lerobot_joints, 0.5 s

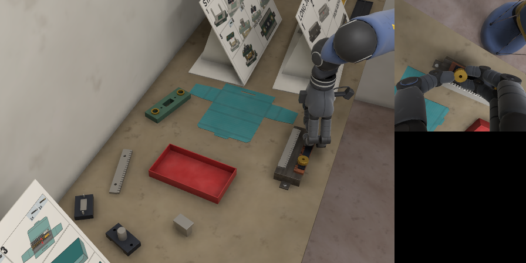R joints 146 46 -110 127 -85 43 31, 530 -228 46, 0 1 -100, -71 71 1, 14, tips 0 -22 159, 15 18 161, -15 11 159. Torso joints 237. Base. Camera 86 670 987, 50 -52 -69, -73 -69 -1
{"j1.pos": 146.1, "j2.pos": 45.7, "j3.pos": -110.3, "j4.pos": 127.1, "j5.pos": -84.8, "j6.pos": 43.1, "j7.pos": 31.5, "grip.pos": 9, "thumb_x.pos": 0.0, "thumb_y.pos": -21.8, "thumb_z.pos": 158.6, "index_x.pos": 15.2, "index_y.pos": 18.3, "index_z.pos": 160.8, "middle_x.pos": -15.2, "middle_y.pos": 11.2, "middle_z.pos": 159.4, "t1.pos": 236.7, "forward.pos": 0.0, "left.pos": 0.0, "turn_left.pos": 0.0}

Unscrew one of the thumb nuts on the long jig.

{"j1.pos": 146.1, "j2.pos": 45.8, "j3.pos": -110.3, "j4.pos": 127.0, "j5.pos": -84.7, "j6.pos": 43.2, "j7.pos": 34.7, "grip.pos": 14, "thumb_x.pos": 0.0, "thumb_y.pos": -25.9, "thumb_z.pos": 158.7, "index_x.pos": 15.2, "index_y.pos": 22.4, "index_z.pos": 161.0, "middle_x.pos": -15.2, "middle_y.pos": 15.7, "middle_z.pos": 159.9, "t1.pos": 236.7, "forward.pos": -0.1, "left.pos": 0.1, "turn_left.pos": 0.0}
